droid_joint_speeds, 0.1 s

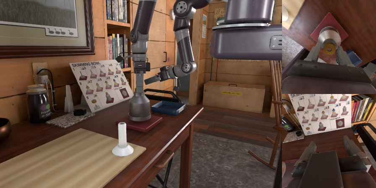R joints 0 54 49 91 1 -82 0, 512 -189 927, 93 -1 -37, -1 -100 0, 94. L joints -21 45 27 84 0 24 -125, 451 39 928, 0 0 -100, 56 -83 0, 55. Torso joints 830. Base. Camera 12 752 1103, 50 -83 -23, -86 -52 -1

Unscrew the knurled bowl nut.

[0.00, 0.00, 0.00, 0.01, 0.00, -0.01, 0.00, 0.00, -0.01, -0.01, 0.01, 0.01, 0.00, -0.01, 0.01, 0.66, 0.000, 0.000, 0.000, 0.00]
